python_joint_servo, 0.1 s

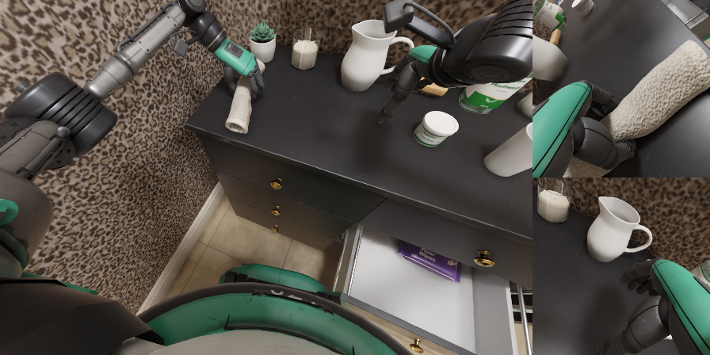R joints 97 59 -86 127 50 -78 87, 508 -143 970, 12 15 -98, 97 -22 9, 83, tips 15 -2 125, 21 95 126, 4 95 126, -13 96 122, -27 94 107. L joints 74 33 -54 57 97 -86 -78, 599 188 865, 2 0 -100, 8 100 0, 26, tips 16 -28 124, 21 -68 125, 4 -69 125, -12 -63 122, -28 -64 109. Torso joints 220. Base. Head 12 52. Camera 136 15 1252, 47 13 -87, 21 -98 -3
right.servo_j([1.692, 1.029, -1.495, 2.214, 0.878, -1.361, 1.521])
right.gripper.move(0.083)
right.move_thumb(0.015, -0.002, 0.125)
right.move_index(0.021, 0.095, 0.126)
right.move_middle(0.004, 0.095, 0.126)
right.move_ring(-0.013, 0.096, 0.122)
right.move_little(-0.027, 0.094, 0.107)
left.servo_j([1.287, 0.570, -0.946, 0.993, 1.690, -1.506, -1.366])
left.gripper.move(0.026)
left.move_thumb(0.016, -0.028, 0.124)
left.move_index(0.021, -0.068, 0.125)
left.move_middle(0.004, -0.069, 0.125)
left.move_ring(-0.012, -0.063, 0.122)
left.move_little(-0.028, -0.064, 0.109)
torso.move(0.220)
base.move(0.000, 0.000, 0.000)
head.move(0.209, 0.909)

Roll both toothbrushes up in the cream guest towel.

right.servo_j([1.692, 1.027, -1.495, 2.212, 0.879, -1.361, 1.521])
right.gripper.move(0.082)
right.move_index(0.021, 0.096, 0.126)
right.move_middle(0.004, 0.096, 0.126)
right.move_little(-0.028, 0.097, 0.107)
left.servo_j([1.303, 0.561, -0.946, 0.932, 1.688, -1.539, -1.427])
left.gripper.move(0.024)
left.move_thumb(0.015, -0.029, 0.124)
left.move_index(0.021, -0.066, 0.126)
left.move_ring(-0.012, -0.063, 0.121)
